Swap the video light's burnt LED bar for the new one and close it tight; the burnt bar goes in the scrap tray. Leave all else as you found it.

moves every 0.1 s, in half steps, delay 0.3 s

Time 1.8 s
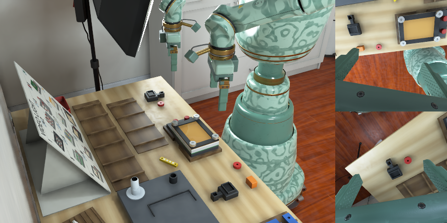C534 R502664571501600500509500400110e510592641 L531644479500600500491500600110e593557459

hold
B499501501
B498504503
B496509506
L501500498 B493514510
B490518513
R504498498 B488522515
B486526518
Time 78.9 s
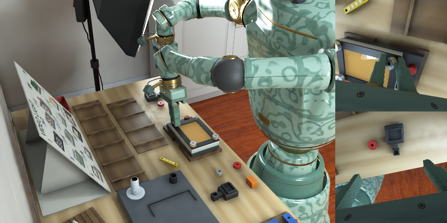C534 R495676571500600500456500590110e528634634 L503689509512596476465527590019e536617465

L500502498498502500509
hold
hold
hold
hold
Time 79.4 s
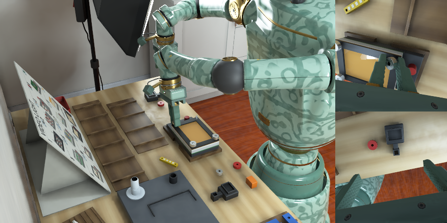C534 R495676571500600500456500590110e528634634 L503689509512596475464528589019e537618465

L500500498500500500509
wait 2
L500500498500502500507
L502496499
L502494499
L500500500500500500500
hold
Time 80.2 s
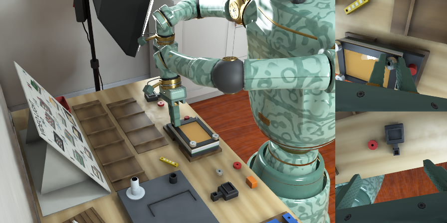C534 R495676571500600500456500590110e528634634 L503689509512596475465528589020e537618466

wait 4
L502500499500500500509
hold
hold
L502498499500500500509
L502496499
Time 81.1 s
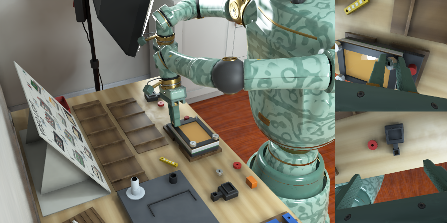C534 R495676571500600500456500590110e528634634 L503689509512596475465528589020e537618465

L502494500
L502492500
L500492500500500500509
L500492500
hold
L502494500
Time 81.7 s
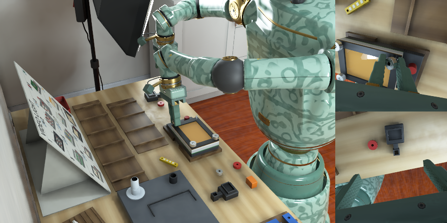C534 R495676571500600500456500590110e528634634 L503688509512596475465528589020e536618465

hold
hold
L500498498500500500506
L500486498
L500474498500502500500
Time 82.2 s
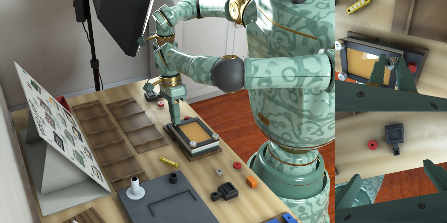C534 R495676571500600500456500590110e528634634 L503687509512596475465528589020e536617465

L503462495498510500500
L505458487498518501500
L510468468495530503500e498482458
L519484443493542502500
L527494420493548502500
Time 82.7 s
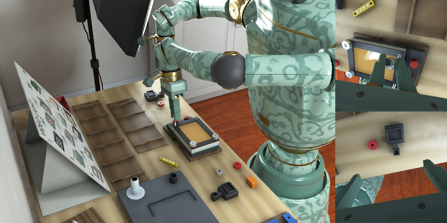C534 R495676571500600500456500590110e528634634 L503681508511596474469528591019e536613464

L533498405493552502500
L536498402491554502500e522506392
L536498402491554502500
L534500401491554502500
L533500403491554502500
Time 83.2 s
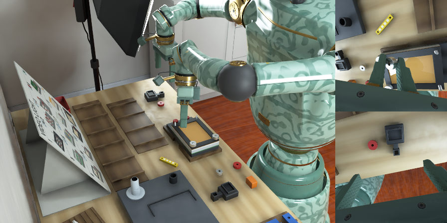C534 R495676571500600500456500590110e528634634 L508678492497595469503531595019e537610444

L532502415491554502500
L526506430491554502500e561540415
L522528439491554502500
L517554449493552502500
L510574469493548504500
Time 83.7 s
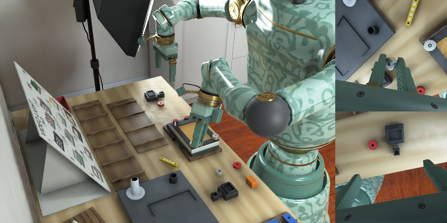C534 R495676571500600500456500590110e528634634 L518678465475592469551539577019e549614416

L502578490495542505500
L500564502497532503500
L499542504498524501500
L500522502
hold
